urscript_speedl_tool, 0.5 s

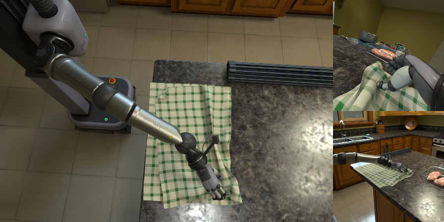R 188 817 14, 61 75 -26, 12 -41 -91, 41, tips 13 13 104, 18 66 105, 3 66 105, -11 66 102. Camera 1767, 0 95 33, 100 0 0

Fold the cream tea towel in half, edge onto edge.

speedl(in_tool([-0.069, 0.058, -0.113, 0.14, -0.30, -0.13]), a=5)
rq_move(127)
set_thumb([0.000, 0.000, 0.000])
set_index([0.000, 0.000, 0.000])
set_middle([0.000, 0.000, 0.000])
set_ring([0.000, 0.000, 0.000])
